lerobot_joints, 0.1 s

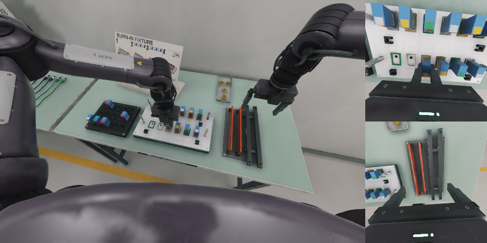R joints 137 48 -136 109 -72 24 152, 463 -276 200, 0 0 -100, -17 -99 -1, 110. L joints 107 26 -118 107 -66 8 159, 444 93 81, 1 0 -100, -16 -99 0, 19. Torso joints 755. Base. Camera 125 3 602, 54 4 -84, 7 -100 0
{"right_j1.pos": 136.5, "right_j2.pos": 48.4, "right_j3.pos": -135.9, "right_j4.pos": 109.3, "right_j5.pos": -72.4, "right_j6.pos": 24.5, "right_j7.pos": 152.2, "right_grip.pos": 100, "left_j1.pos": 106.5, "left_j2.pos": 26.3, "left_j3.pos": -117.9, "left_j4.pos": 106.6, "left_j5.pos": -65.9, "left_j6.pos": 7.8, "left_j7.pos": 159.1, "left_grip.pos": 17, "t1.pos": 754.6, "forward.pos": 0.0, "left.pos": 0.0, "turn_left.pos": 0.0}

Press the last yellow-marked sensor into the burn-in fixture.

{"right_j1.pos": 136.6, "right_j2.pos": 48.4, "right_j3.pos": -135.9, "right_j4.pos": 109.3, "right_j5.pos": -72.5, "right_j6.pos": 24.5, "right_j7.pos": 152.3, "right_grip.pos": 100, "left_j1.pos": 106.3, "left_j2.pos": 26.6, "left_j3.pos": -118.3, "left_j4.pos": 106.8, "left_j5.pos": -66.1, "left_j6.pos": 7.9, "left_j7.pos": 158.8, "left_grip.pos": 0, "t1.pos": 754.4, "forward.pos": -0.1, "left.pos": 0.0, "turn_left.pos": 0.0}
